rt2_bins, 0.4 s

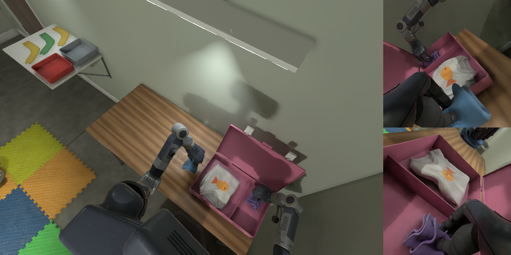R 512 -224 45, 5 0 -100, 1 100 0, 8, tips 15 27 126, 23 51 126, 3 51 127, -13 47 121, -28 49 109. L 435 162 163, 0 0 -100, 0 100 0, 9, tips 14 -27 125, 17 -50 125, 3 -51 127, -12 -48 122, -28 -49 109. Base. Camera 113 18 1161, 43 25 -87, 58 -81 6

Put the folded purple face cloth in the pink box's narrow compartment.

0 128 128 128 128 128 128 179 126 98 135 130 156 133 127 154 132 127 151 129 127 147 129 128 128 128 128 128 128 255 128 128 128 128 128 128 128 128 128 128 128 128 128 128 128 128 128 128
